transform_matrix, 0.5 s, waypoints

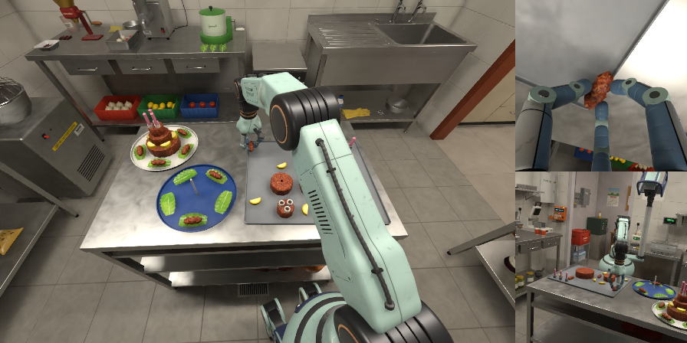R 634 9 907, 0 0 -100, 34 94 0, 26, tips 0 -22 147, 17 11 146, -17 11 146. Base. Head -20 52. Camera 45 184 1497, 59 -21 -78, -34 -94 0
matrix: -0.942 0.336 -0.002 0.634 0.336 0.942 -0.002 0.009 0.001 -0.003 -1.000 0.907; gripper: 0.026; thumb: 0.000 -0.022 0.147; index: 0.017 0.011 0.146; middle: -0.017 0.011 0.146
base: 0.000 0.000 0.000
head: -0.342 0.899

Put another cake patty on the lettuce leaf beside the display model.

matrix: -0.589 0.808 -0.002 0.606 0.808 0.589 -0.002 0.200 0.000 -0.003 -1.000 0.922; gripper: 0.011; thumb: 0.000 -0.018 0.145; index: 0.015 0.007 0.145; middle: -0.016 0.007 0.145
